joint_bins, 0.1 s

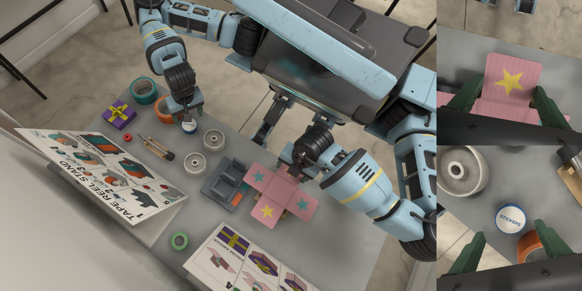R joints 145 75 -103 137 -81 91 3, 362 -308 878, 0 0 -100, 86 -51 0, 76. L joints 128 29 -85 133 98 -92 103, 338 82 874, 0 0 -100, 2 100 0, 76. Torso joints 305. Base. Camera 682 40 1644, -34 -24 -91, -56 83 -1

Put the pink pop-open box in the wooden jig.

128 128 128 128 128 128 128 176 127 128 127 127 126 128 127 162 128 128 128 128
